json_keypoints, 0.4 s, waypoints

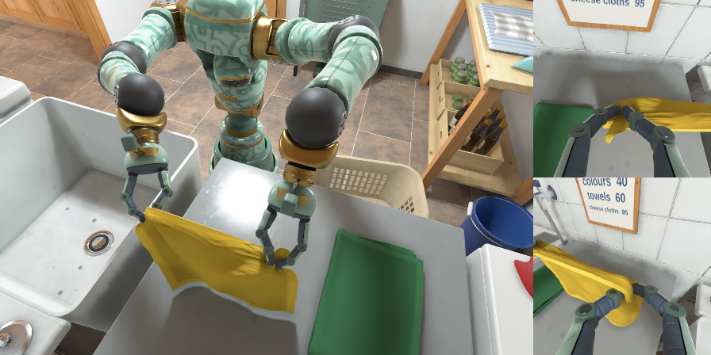R 607 157 1076, 75 49 -44, 55 -84 1, 1, tips 0 1 96, 0 13 96. L 608 333 1077, 71 1 -71, 1 -100 0, 1, tips 0 4 97, 0 -7 98. Camera 744 366 1405, -59 -21 -78, -35 94 2
{"right": {"points": [516.7, 99.0, 1129.2, 601.3, 166.2, 1075.8, 612.7, 148.6, 1076.0], "thumb": [0.0, 0.9, 95.7], "index": [0.0, 12.8, 96.2]}, "left": {"points": [523.3, 332.1, 1161.9, 608.1, 322.7, 1076.9, 607.8, 343.3, 1076.8], "thumb": [0.0, 4.4, 96.8], "index": [0.0, -7.1, 97.8]}}

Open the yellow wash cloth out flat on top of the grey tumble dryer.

{"right": {"points": [429.0, 117.2, 1082.8, 485.1, 166.0, 988.1, 496.0, 149.2, 988.0], "thumb": [0.0, 4.8, 93.3], "index": [0.0, 5.1, 93.6]}, "left": {"points": [418.1, 325.4, 1083.0, 491.9, 321.5, 988.0, 490.3, 341.4, 988.0], "thumb": [0.0, -11.5, 87.6], "index": [0.0, 16.4, 83.3]}}
